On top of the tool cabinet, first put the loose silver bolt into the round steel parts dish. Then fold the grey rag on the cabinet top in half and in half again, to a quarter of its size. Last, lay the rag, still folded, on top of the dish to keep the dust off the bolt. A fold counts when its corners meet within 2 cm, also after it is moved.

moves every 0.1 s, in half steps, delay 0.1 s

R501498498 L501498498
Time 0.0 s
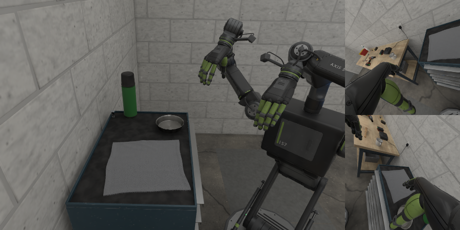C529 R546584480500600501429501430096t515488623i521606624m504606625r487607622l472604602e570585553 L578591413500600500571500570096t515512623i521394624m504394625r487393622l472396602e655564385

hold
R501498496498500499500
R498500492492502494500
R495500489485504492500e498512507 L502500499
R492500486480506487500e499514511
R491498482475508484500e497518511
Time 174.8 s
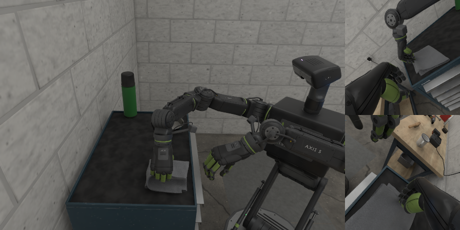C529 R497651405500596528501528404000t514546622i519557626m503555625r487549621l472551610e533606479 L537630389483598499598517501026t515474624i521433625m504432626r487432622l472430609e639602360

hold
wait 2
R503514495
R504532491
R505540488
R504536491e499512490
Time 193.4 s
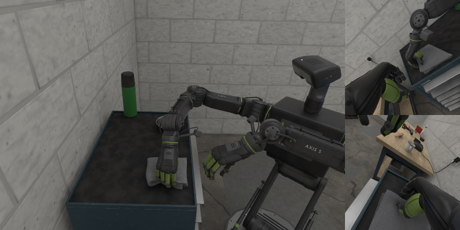C529 R503660407505600499485500401014t516530624i521558625m504560625r488554622l472557609e528614502 L537630389482598499598518501026t515474624i521433625m504432626r487432622l472430609e639602360

hold
R502494501e501492498
R502490501
R502486501
R504486501
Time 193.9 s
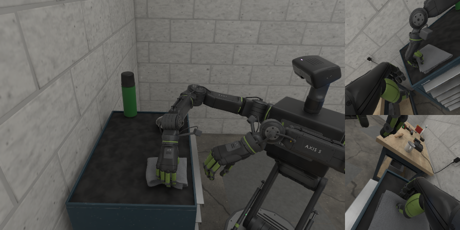C529 R503659407506600499486500401014t516530624i521558625m504560625r488554622l472557609e529613502 L537630389483598499598517501026t515474624i521433625m504432626r487432622l472430609e639602360

R502486501
R503486503i500501500
hold
R504494501t499497501i500508501m500506501r500509499l500509500
Ri500507500
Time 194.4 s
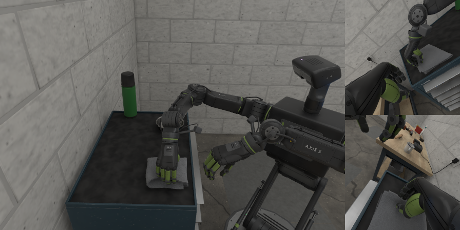C529 R503657407506600499485500401015t516530624i521559625m504560625r488554622l472557609e529612503 L537630389483598499598517501026t515474624i521433625m504432626r487432622l472430609e639602360

Rm500505500r500509500l500508500
Rt500499500r500506501l500505500
hold
hold
hold
hold
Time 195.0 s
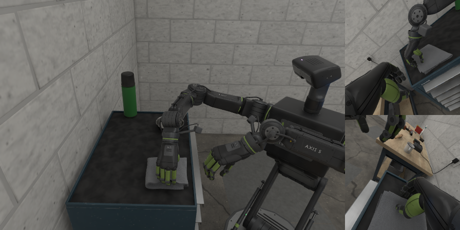C529 R503657407506600499485500401024t515528624i521566625m504566625r488566622l472568609e529612503 L537630389483598499598517501026t515474624i521433625m504432626r487432622l472430609e639602360

hold
R501504498504500501500
R501510496510500499500
R500512494512500499500
R498510492510500499500
R499506496506500500500
hold
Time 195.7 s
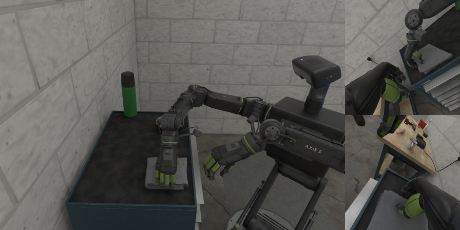C529 R502659406506600507485507401024t515527624i521566625m504566625r488566622l472568609e529611498 L537630389483598499598517501026t515474624i521433625m504432626r487432622l472430609e639602360

hold
R504498501500500500500
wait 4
R504498499
hold
hold
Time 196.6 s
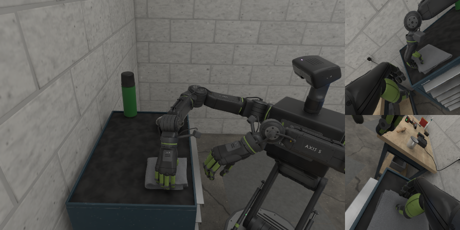C529 R502660406506600508486509401024t515527624i521566625m504566625r488567622l472568609e529611497 L537630389483598499598517501026t515474624i521433625m504432626r487432622l472430609e639602360

Rt500501500
R502498501t500506500i500496500m500495500r500495500l500495500
R501498504
R502498506t500506500i500496500m500495500r500495500l501495500
R502498506t500505500i500496500m500495500r500495500l501495500
R502498506t500505500i500496500m500495500r500495500l500495500
R504498505t500506500i500496500m500495500r500495500l500495500
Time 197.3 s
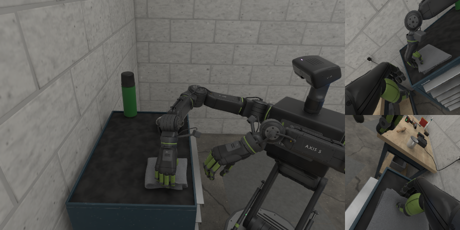C529 R502660407506600508485509401013t515533625i521561625m504561625r488560622l473562609e529612498 L537630389482598499598518501026t515474624i521433625m504432626r487432622l472430609e639602360

Rt500506500i500495500m500494500r500494500l500495500
Rt500507499i500495500m500494500r500494500l500495500
Rt500508499i500494500m500494499r500494500l500495500
Rt500509499i500494500m501493499r500494499l500495500
R502500501t500504499i500493499m501493499r500495499l500495500
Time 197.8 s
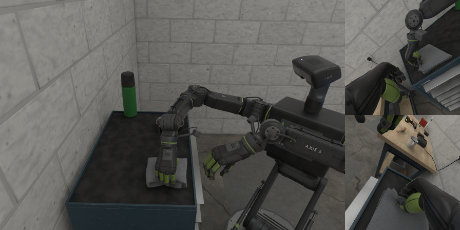C529 R502660408506600508486508401004t515537626i521556626m503555626r488552622l472554609e529612498 L537630389482598499598518501026t515474624i521433625m504432626r487432622l472430609e639602360

Ri499491498m501493499
Rt501520493i499490496m500494496
Rt503534486i498484493m500492494
Rt505544479i498480490m501489493
hold
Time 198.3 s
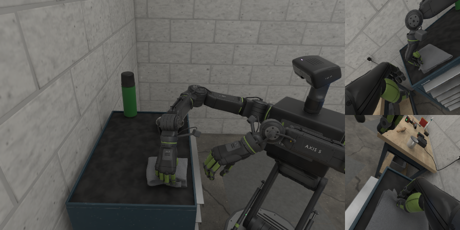C529 R502660408506600508486509401001t515536626i522552626m503552626r488547621l472549609e529612498 L537630389483598499598517501026t515474624i521433625m504432626r487432622l472430609e639602360

hold
R502490499
R502482499i499479490
R504476499
R504476499
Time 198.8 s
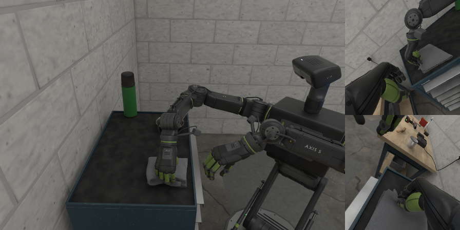C529 R502658408506599508486509401000t515538626i520553626m505552626r488547621l472549609e529611498 L537630389483598499598517501026t515474624i521433625m504432626r487432622l472430609e639602360

R504482499
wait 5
R502496501
hold
hold
hold
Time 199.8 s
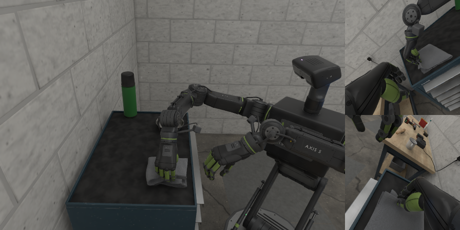C529 R502655408506600508486509401000t515538626i521553626m505552626r488547621l472549609e529610498 L537630389483598499598517501026t515474624i521433625m504432626r487432622l472430609e639602360

R503482503
R502468508
R503460510
R505464509
R504476505
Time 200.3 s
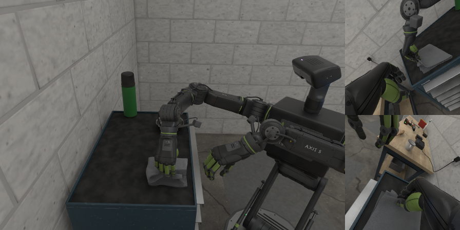C529 R502649409506600508485508401000t515538626i521553626m505552626r488547621l472549609e529609499 L537630389483598499598517501026t515474624i521433625m504432626r487432622l472430609e639602360

hold
hold
hold
hold
R505520495e498504494
R505544490e496512493
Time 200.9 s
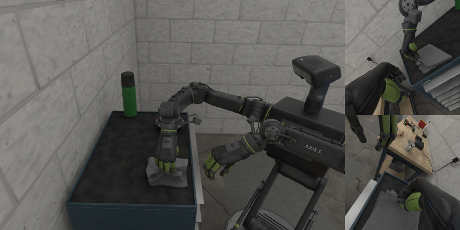C529 R502648410506600508485508401000t515538626i521553626m505553626r488547621l472549609e530608499 L537630389483598499598517501026t515474624i521433625m504432626r487432622l472430609e639602360

R505556488e495516491
R505552490
R505530495
R504508499
hold
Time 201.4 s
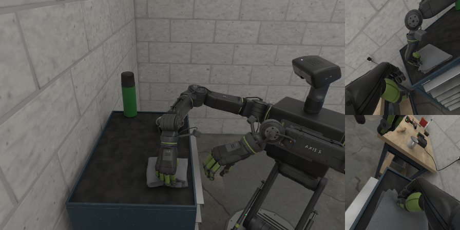C529 R502660407506600508486508401000t515538626i521553626m505552626r488547621l472549609e529611498 L537631389483598499598517501026t515474624i521433625m504432626r487432622l472430609e639602360

hold
hold
R501500498t504538481i498481491m500489494r500501500l500501500
R501500496t502523490i499491495m499497496r499506501l499505500
R503498495t500502497i499505499m499506498r500511501l499513501
R503494495502500499500t499493498i499509499m500509499r500515501l500513500
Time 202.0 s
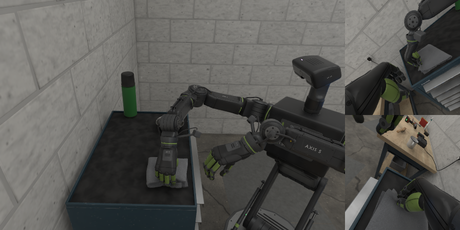C529 R502660407506600508486509401000t515539625i522554626m504554626r487551622l472552609e529611497 L537630389482598499598518501026t515474624i521433625m504432626r487432622l472430609e639602360

R503486495506498500500t500491499i500509500m500508500r500510500
R502480493511494501500t500491500i500507500m500506501l501505499
R501474489511492503500t500495500i500502500m500502500
R499474488512492505500t500500501l500502500
R496482487514492504500m500499500
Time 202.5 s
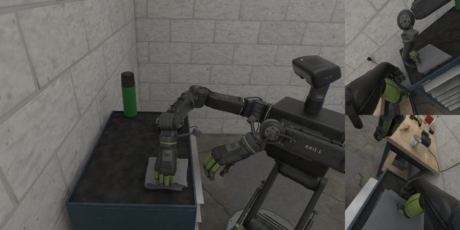C529 R501656405505599515490516402019t515529624i521563625m504563625r487563622l473564609e529609492 L537631389483598499598517501026t515474624i521433625m504432626r487432622l472430609e639602360

R494492487513492502500t500502500
R497498490
R501498498502498501500
hold
hold
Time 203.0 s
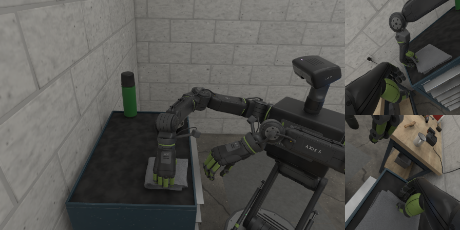C529 R500655403502597523494523403016t515531624i521563625m504563625r487563622l472565609e531608483 L537631389483598499598517501026t515474624i521433625m504432626r487432622l472430609e639602360

R501506496500502500500
R498516492500504500500
R497522490502506501500
R498520492502506501500
R501512496
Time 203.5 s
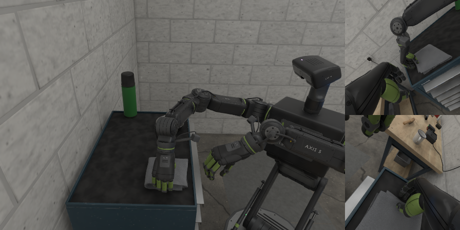C529 R499659402502597524491524403016t515531624i521563625m504563625r487563622l472565609e531609482 L537630389483598499598517501026t515474624i521433625m504432626r487432622l472430609e639602360

R502502499500502500500
hold
hold
R504498499
R504500501
R504502501
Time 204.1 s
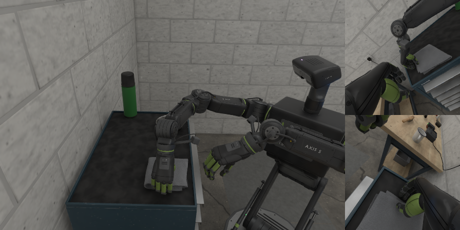C529 R499660401503597524489524404017t515531624i521563625m504563625r487563622l472565609e531610481 L537630389483598499598518501026t515474624i521433625m504432626r487432622l472430609e639602360

R502504501
R502504501
R503502503
R505502503
R504502501
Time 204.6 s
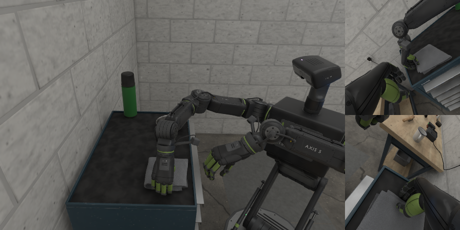C529 R499661402503597524489524404016t515531624i521563625m504563625r487563622l472565609e531611481 L537630389483598499598518501026t515474624i521433625m504432626r487432622l472430609e639602360

R502504501
Rt501500501
hold
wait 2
Rt500506500i500496500m500495500r500494500l500495500
R503500503502500501500
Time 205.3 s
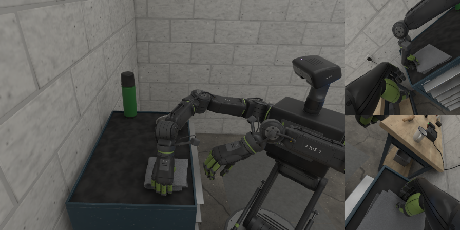C529 R499662402503597524489524404016t515532625i521563625m504563625r487563622l472565609e531611481 L537630389482598499598518501026t515474624i521433625m504432626r487432622l472430609e639602360

R503502503506500500500t500507499i500496500m500495500r500494500l500495500
R503502503508500500500t500507499i500496500m500495500r500494499l500495500
R503502503508500500500t500507499i500496500m500495500r500494500l500495500
R503502503506500500500t500501499i500495500m500494499r500494500l500495500
R503502503506500498500i500495500m500494499r500495500l500495500
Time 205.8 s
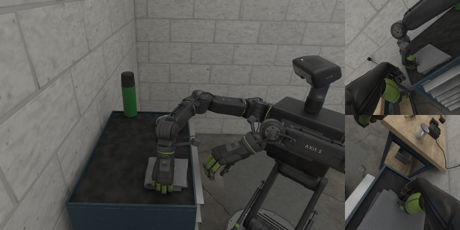C529 R499661403503596529489529405004t515537625i521557625m504556626r487553622l472557609e531610479 L537630389482598499598518501026t515474624i521433625m504432626r487432622l472430609e639602360

Ri500495500m500494499r500495500l500495500
R503502503i500494500m500495500l500495500
Ri500494499m500495500
Rt501509498i499495498m500497499
Rt502523492i498489495m501494496
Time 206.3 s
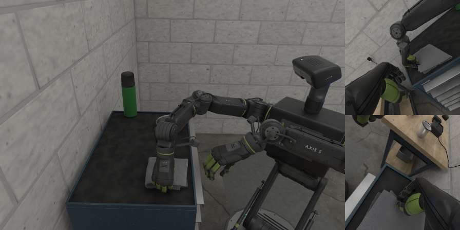C529 R499662403504595531490531406001t515534625i521551626m504550626r487547622l472549609e532610478 L537630389483598499598517501026t515474624i521433625m504432626r487432622l472430609e639602360

R502502501t504535484i498484492m501491494
Rt505536482i499481491m501490494
Ri499481491
Rt506527485
Rt506528485
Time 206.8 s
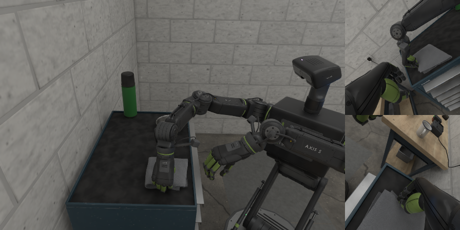C529 R499662403504595531489532406000t514545622i521549625m502548625r487547622l472549609e531611478 L537630389483598499598518501026t515474624i521433625m504432626r487432622l472430609e639602360

Ri498481491
R502492501m503490495
R503482503
R504472505
R504466505m503489494
R504464505t506528485i497481490
R505464503
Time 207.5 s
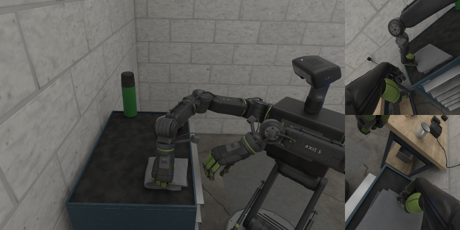C529 R499658404504595531489532406000t514545622i522549625m503548626r487547622l472549609e532609479 L537631389483598499598517501026t515474624i521433625m504432626r487432622l472430609e639602360

R505470503i497480490
R503484503
hold
R502498501
hold
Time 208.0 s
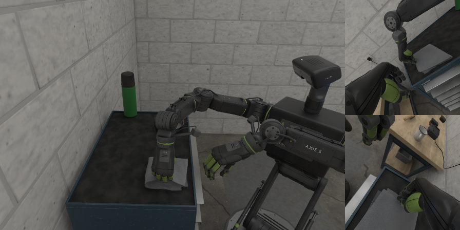C529 R499652405504595531489531406000t515545622i522550626m505549626r487547622l472549609e532607479 L537630389482598499598518501026t515474624i521433625m504432626r487432622l472430609e639602360

hold
R505504495498500501500
R503512489492500502500
R502516485490500503500
R503516480492500502500
R504512476494500502500
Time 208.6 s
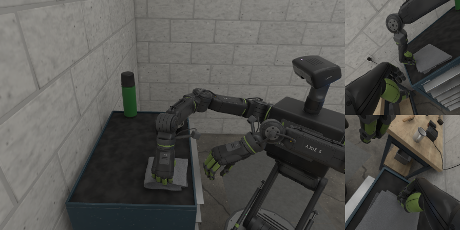C529 R499655403503596527489527404000t515545622i522550626m505549626r487547622l472549609e532608480 L537630389483598499598517501026t515474624i521433625m504432626r487432622l472430609e639602360

R503508474496500501500
R503506474
R503504474
R505502480
hold
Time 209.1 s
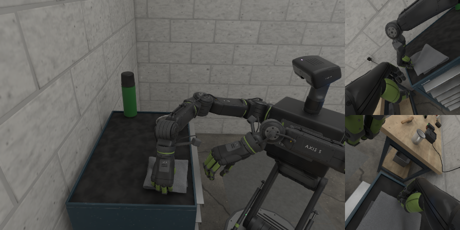C529 R499658396502597525489525404000t515545622i522550626m505549626r487547622l472549609e533611474 L537630389483598499598517501026t515474624i521433625m504432626r487432622l472430609e639602360

hold
hold
hold
R502482501
R502470501
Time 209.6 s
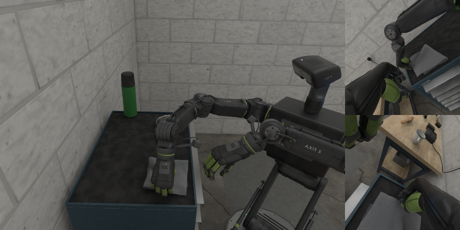C529 R499658395502597525489525404000t515545622i522550626m505549626r487547622l472549609e533611473 L537630390483598499598517501026t515474624i521433625m504432626r487432622l472430609e639602360

R505464503e508482491
R505466503e509482493
R503476503
hold
hold
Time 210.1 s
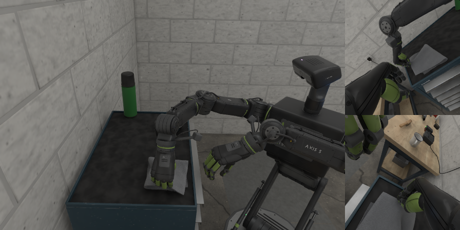C529 R499651395502597525489525404000t515545622i522550626m505549626r487547622l472549609e534607472 L537630389482598499598518501026t515474624i521433625m504432626r487432622l472430609e639602360

R504498499
hold
hold
R504498493496500501500
R504500484492500500500
R505502480492500500500
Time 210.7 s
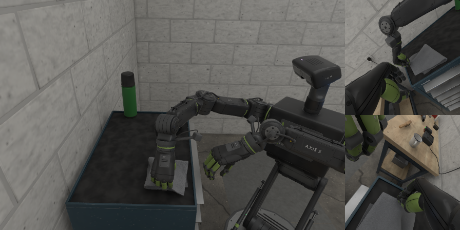C529 R499651394502597523489523403000t515545622i522550626m505549626r487547622l472549609e534607472 L537630389483598499598517501026t515474624i521433625m504432626r487432622l472430609e639602360

R505502480492500500500
R505502480492500500500
R503502482492502500500
hold
R503498497
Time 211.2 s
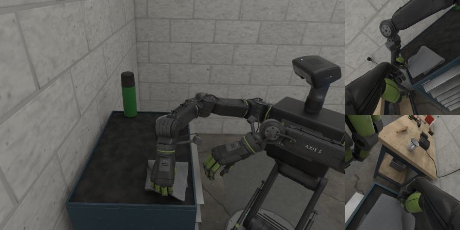C529 R499652388502599516489516402000t515545622i522550626m505549626r487547622l472549609e534609471 L537630389483598499598517501026t515474624i521433625m504432626r487432622l472430609e639602360

hold
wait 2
R502496514
R499494527501498502500
R497494534
R497498532500496500500
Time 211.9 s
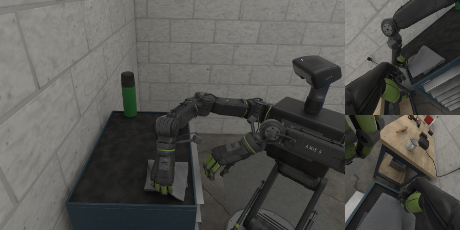C529 R499652391502599516489516402000t515545622i522550626m505549626r487547622l472549609e533609474 L537630389483598499598518501026t515474624i521433625m504432626r487432622l472430609e639602360

R496504528502494499500
R498512523504492501500
R501520516502494501500
R501524510500496500500
R502514506500498500500
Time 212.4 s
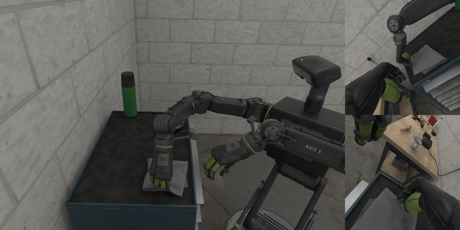C529 R497655398500599517494517402000t515546622i522550626m505549626r487547622l472549609e531611480 L537630389483598499598517501026t515474624i521433625m504432626r487432622l472430609e639602360

hold
hold
R504498499
Rt504527486i497480491r500501500
R502502501t503517491i498488495m499496496r500506500l499505501
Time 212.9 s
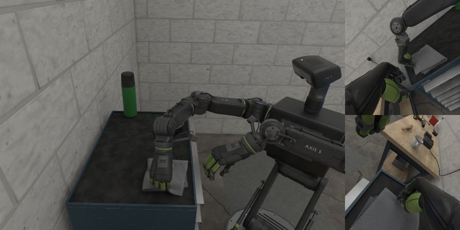C529 R497657398500599517495517402000t515546622i522551626m505549626r487547622l472549609e531612480 L537630389482598499598518501026t515474624i521433625m504432626r487432622l472430609e639602360

R504504505t501496499i500506500m499511500r499517502l499513501
R504504505t500482502i501516500m499518500r500518501l500520501
R503500503t502479503i501516501m500518502r501515499l501514499
R502494501t500484502i499513500m500511500
R502488501t500494500l501504499
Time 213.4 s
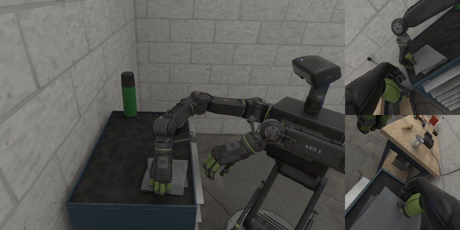C529 R497658399501599517495517402022t515528624i522565626m504566626r487566622l472567610e530612481 L537630389483598499598517501026t515474624i521433625m504432626r487432622l472430609e639602360

R498482501498492501500i499502499
R492480500498486499500r500501500
R486484502
R482490503
R488494503
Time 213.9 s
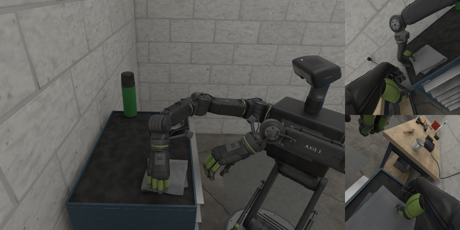C529 R494655399500599516501516401028t515526624i521568625m504569626r488569622l473571609e531612479 L537630389483598499598517501026t515474624i521433625m504432626r487432622l472430609e639602360

hold
R502498501
Re503496497
hold
hold
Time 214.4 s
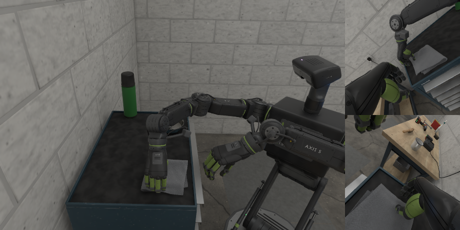C529 R492655400500599516501516401028t515526624i521568625m504569626r488569622l473571609e531612477 L537630389483598499598517501026t515474624i521433625m504432626r487432622l472430609e639602360

R502506501
R502516501
R501522502502498501500
R501520502
R502512501
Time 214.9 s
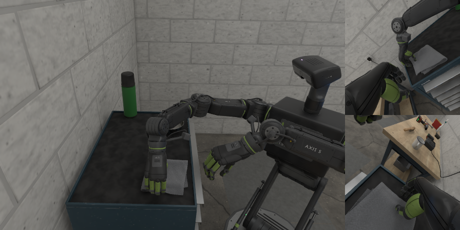C529 R492658400500599517501517401028t515526624i521568625m504569626r488569622l473571609e531613477 L537630389483598499598517501026t515474624i521433625m504432626r487432622l472430609e639602360

hold
R504498501
hold
hold
R502500499
R502502501
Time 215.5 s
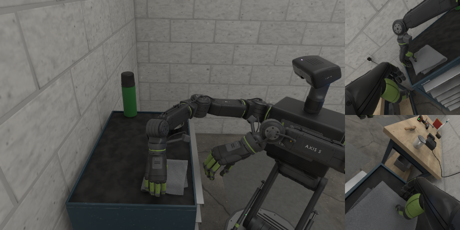C529 R492660400500599517501517401028t515526624i521568625m504569626r488569622l473571609e531614478 L537630389483598499598518501026t515474624i521433625m504432626r487432622l472430609e639602360

R504502501
R504502501
R504504501
R502504501
R502504501t500499501
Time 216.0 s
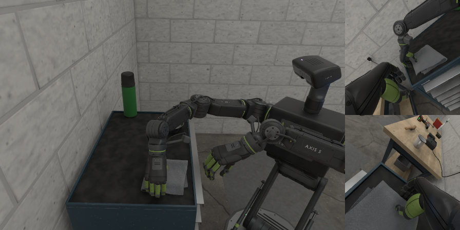C529 R492661400499599517501517401028t515526624i521568625m504569626r488569622l473571609e531615478 L537630389483598499598518501026t515474624i521433625m504432626r487432622l472430609e639602360

hold
hold
R503502503
hold
hold
